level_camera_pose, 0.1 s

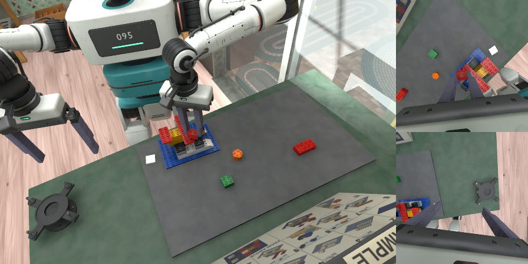R -379 481 356, 0 100 0, -99 0 -13, 128. L -75 576 478, 0 100 0, -96 0 29, 31. Base. Camera 718, -8 77 63, 99 10 0
R405620339500600500401500487128 L481644370500600500404500529031 B500500500

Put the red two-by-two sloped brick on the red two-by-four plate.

L471644371500600500422500563000
